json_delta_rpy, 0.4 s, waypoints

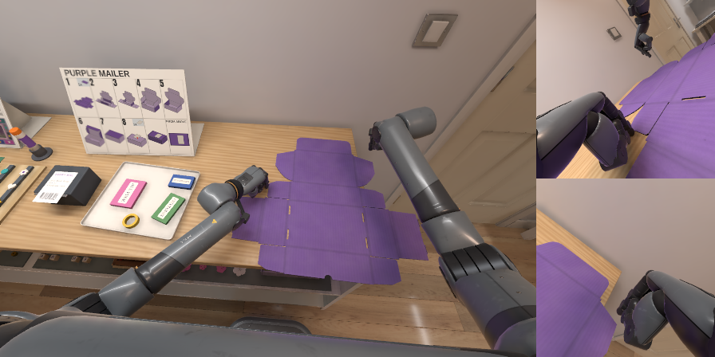R 699 -311 913, 0 0 -100, 100 -5 0, 0, tips 23 43 81, 23 47 124, 6 43 75, -13 40 67. L 568 53 832, 38 -27 -88, -72 52 -47, 0, tips 23 -44 81, 24 -47 124, 6 -44 75, -13 -40 67. Base. Camera 123 6 1483, 59 5 -81, 8 -100 0

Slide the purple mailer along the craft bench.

{"right": {"position": {"x": 0.1, "y": 0.0, "z": -0.1}, "thumb": {"thumb_x": 0.4, "thumb_y": 1.3, "thumb_z": -0.6}, "index": {"index_x": -0.1, "index_y": 0.2, "index_z": -0.3}, "middle": {"middle_x": 0.0, "middle_y": 0.0, "middle_z": -0.1}, "ring": {"ring_x": -0.4, "ring_y": -0.3, "ring_z": -0.3}}, "left": {"position": {"x": -2.3, "y": -12.5, "z": -1.0}, "thumb": {"thumb_x": 0.0, "thumb_y": -0.4, "thumb_z": -0.1}, "index": {"index_x": 0.0, "index_y": 1.3, "index_z": -0.1}, "middle": {"middle_x": 0.0, "middle_y": 0.0, "middle_z": -0.1}, "ring": {"ring_x": 0.1, "ring_y": 0.0, "ring_z": -0.1}}}
